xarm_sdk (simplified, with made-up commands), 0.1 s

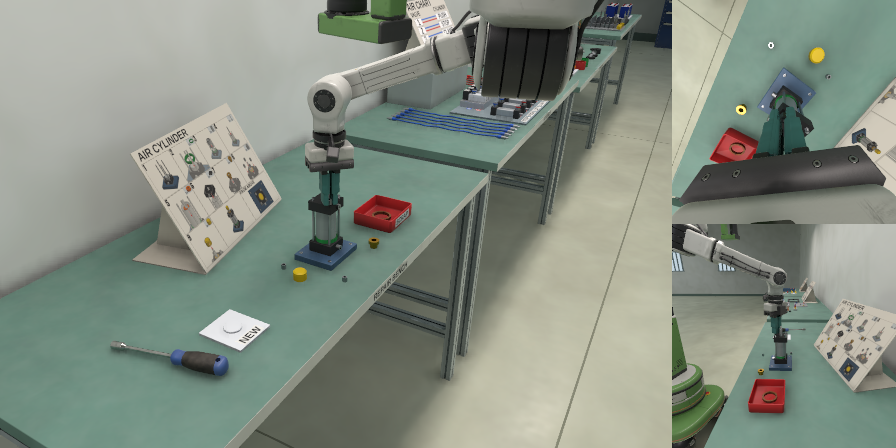R 808 -115 158, 0 0 -100, 46 89 0, 9. Base. Camera -52 676 684, 65 -61 -45, -68 -73 1
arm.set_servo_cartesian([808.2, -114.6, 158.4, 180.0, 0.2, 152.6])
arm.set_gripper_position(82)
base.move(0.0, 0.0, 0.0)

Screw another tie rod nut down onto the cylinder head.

arm.set_servo_cartesian([808.4, -114.9, 159.1, 180.0, 0.1, 124.5])
arm.set_gripper_position(1)
base.move(0.1, 0.1, 0.0)
